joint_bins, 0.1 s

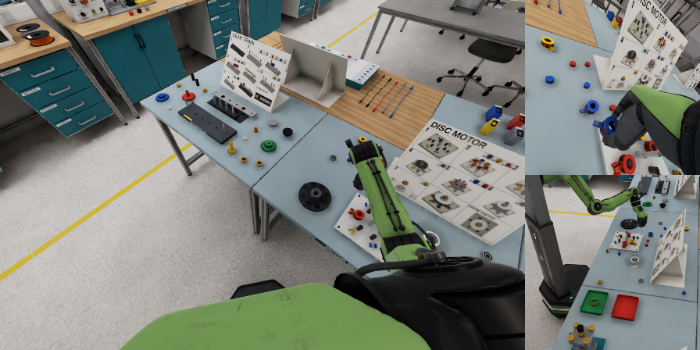R joints 12 32 86 -99 85, 447 -463 92, -3 10 -99, -5 -99 -10, 16, tips 15 25 124, 15 67 125, 7 45 63, -10 43 56. Torso joints 813. Base. Head -10 56. Camera 120 -13 756, 55 -10 -83, -18 -98 0

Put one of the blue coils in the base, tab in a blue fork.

123 130 132 121 141 3 128 128 128 128 128 128 128 128 128 128 128 128 128 128 128 128 128 128
